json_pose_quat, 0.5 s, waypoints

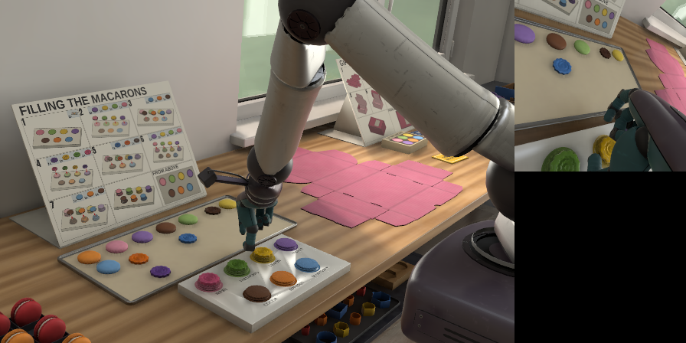R 559 -49 54, 0 0 -100, 73 -68 0, 29, tips 16 16 107, 16 77 107, 7 43 74, -10 41 66, -22 39 59. Camera -111 797 599, 57 -74 -34, -77 -63 7
{"arm": {"position": [0.559, -0.049, 0.054], "rotation": [0.001, 0.916, 0.401, 0.000], "gripper": 0.029, "thumb": [0.016, 0.016, 0.107], "index": [0.016, 0.077, 0.107], "middle": [0.007, 0.043, 0.074], "ring": [-0.010, 0.041, 0.066], "little": [-0.022, 0.039, 0.059]}}

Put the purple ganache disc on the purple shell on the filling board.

{"arm": {"position": [0.624, 0.053, 0.052], "rotation": [0.002, 0.927, 0.376, -0.002], "middle": [0.007, 0.044, 0.073], "ring": [-0.010, 0.041, 0.067], "little": [-0.021, 0.039, 0.059]}}
